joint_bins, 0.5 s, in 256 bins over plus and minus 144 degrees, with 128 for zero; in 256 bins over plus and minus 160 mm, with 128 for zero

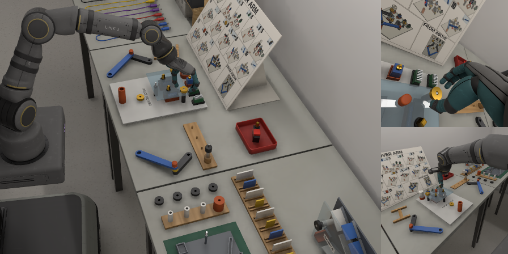R joints -54 27 -53 88 3 42 32, 574 64 76, 0 0 -100, 91 -40 0, 36, tips 13 15 105, 18 64 106, 3 63 105. Torso joints 347. Camera 353 -1159 1134, 14 69 -71, 99 -16 4

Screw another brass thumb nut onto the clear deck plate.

156 126 152 125 154 134 69 115 128 128 128 128 128 128 128 128 128 128
